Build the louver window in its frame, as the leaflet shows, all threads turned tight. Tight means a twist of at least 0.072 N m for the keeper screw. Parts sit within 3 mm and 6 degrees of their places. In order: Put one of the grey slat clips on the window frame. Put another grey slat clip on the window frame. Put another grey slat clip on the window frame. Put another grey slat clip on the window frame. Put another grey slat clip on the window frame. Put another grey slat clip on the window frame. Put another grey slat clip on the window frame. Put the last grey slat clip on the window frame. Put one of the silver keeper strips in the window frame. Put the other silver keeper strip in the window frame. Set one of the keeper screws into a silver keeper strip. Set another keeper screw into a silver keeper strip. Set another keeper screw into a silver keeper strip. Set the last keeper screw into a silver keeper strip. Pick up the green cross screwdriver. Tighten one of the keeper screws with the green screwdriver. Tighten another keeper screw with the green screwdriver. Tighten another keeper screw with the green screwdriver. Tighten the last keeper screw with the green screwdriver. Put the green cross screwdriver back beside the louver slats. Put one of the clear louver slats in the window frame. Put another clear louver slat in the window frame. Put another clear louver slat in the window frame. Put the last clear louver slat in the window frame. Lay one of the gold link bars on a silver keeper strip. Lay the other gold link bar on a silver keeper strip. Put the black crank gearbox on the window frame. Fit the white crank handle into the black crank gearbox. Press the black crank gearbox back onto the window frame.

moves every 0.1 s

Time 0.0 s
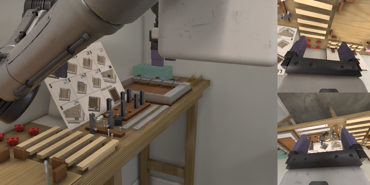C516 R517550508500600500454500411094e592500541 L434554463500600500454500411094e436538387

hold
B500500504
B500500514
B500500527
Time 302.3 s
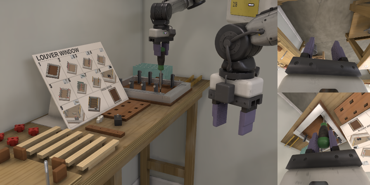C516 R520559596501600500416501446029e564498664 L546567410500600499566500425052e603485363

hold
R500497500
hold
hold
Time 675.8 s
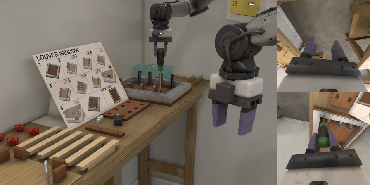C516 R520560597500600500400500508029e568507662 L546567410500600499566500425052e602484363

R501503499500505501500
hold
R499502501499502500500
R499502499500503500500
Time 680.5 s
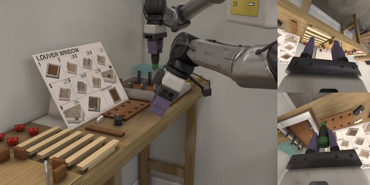C516 R513553573500600500445500416029e544523647 L507573459454589508489503401052e566527382

R495500485500481500500 L487501531503512510500
R494500485500482500500 L490500531504511511500
R496501485500482500500e485502489 L494498531505510511500
R496501486500481500500e483494492 L497497531507510511500
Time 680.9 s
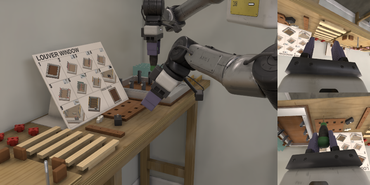C516 R511553566500600500470500404029e537523643 L503572472443580521473506404052e562533387

R495500486500481500500 L499497531508509511500
R495500486499481500500e486499489 L500496530508509510500
R496501486499481500500 L501496530508509510500
R495500485500481500500 L501495530508509511500
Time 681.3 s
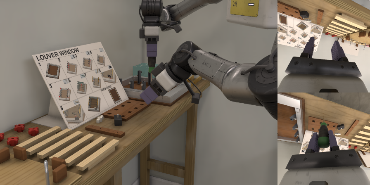C516 R509554560500600500499500400029e531522639 L503571485436567538459512410052e562539391

R495500486500481500500 L502496528508508511500e502511509
R495500486500481500500e484492490 L502496527508508511500
R495500486500482500500 L502496529508509510500
R495500486500482500500e486494489 L502496530508509510500
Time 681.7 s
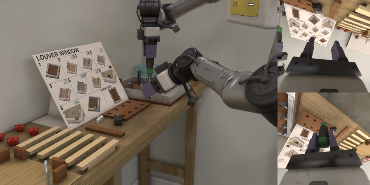C516 R507554555500600500523500403029e525521633 L504569496432553551447514416052e563544396

R496501486500481500500 L503496528507509511500
R495501485500481500500 L503496528507509511500
R495501485500481500500 L503496529507509511500
R494500485500481500500 L503495530507509511500
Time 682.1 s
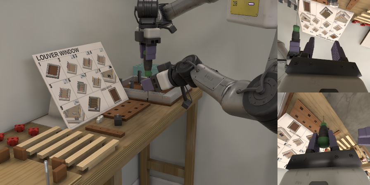C516 R505554548501600500553500415029e520521628 L505567510433534566433512427052e565550402

R495500486500481500500 L503495530507509510500
R495500487500482500500 L503495529507509510500
R496500489499483500500 L503495528507509511500
R497501493499485500500 L503496526507509510500
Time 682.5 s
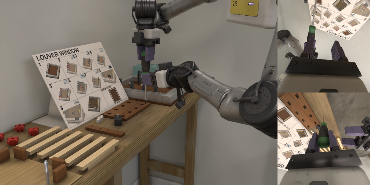C516 R503554543501600500573499432029e516521623 L506565522439517578422508437052e566557410

R500501495500486501500 L503497524506508509500
R501501498500488501500 L502497521505507508500
R500501499500489500500 L501497518504506507500
R498501501500491499500 L501497514503505506500
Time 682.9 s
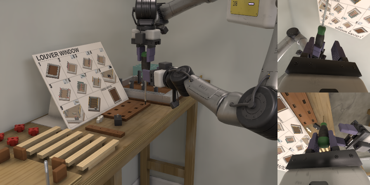C516 R503555542500600500584500446029e515520622 L507564531446504584416503446052e567561418

R500500500500493500500 L501498511503504505500
R500501500500495500500 L501499508502502503500
R500501500500497500500 L501499506501502502500
R500500500500498500500 L500499503
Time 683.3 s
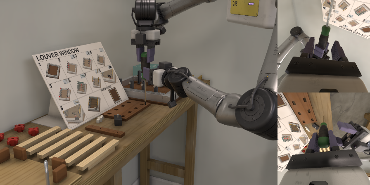C516 R502555542500600500587500451029e515520622 L507563534449500586414500449052e568563422

hold
L500501500
hold
L499500501
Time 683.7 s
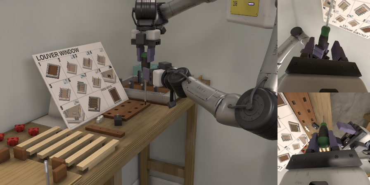C516 R503555542500600500588500452029e515520622 L507563535449500586414500449052e567563422

L498499504
L497499507
L494500511
L492501514
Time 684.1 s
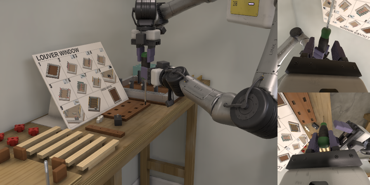C516 R503555542500600500588500452029e515520622 L505563538449500586414500449052e565563424

L492501514
L493500513
L494500511
L494499509
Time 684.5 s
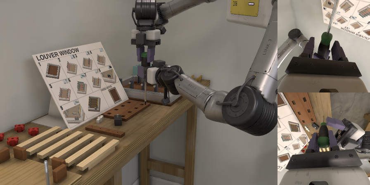C516 R503555542500600500588500452029e515520622 L502563544449500586414500449052e562564430

L495499506
L497500504
hold
hold
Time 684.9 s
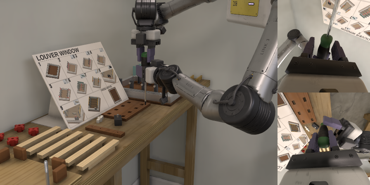C516 R503555542500600500588500452029e515520622 L501563545449500586414500449052e561564432

L500500500500500500491
hold
hold
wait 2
L500499500500500500491
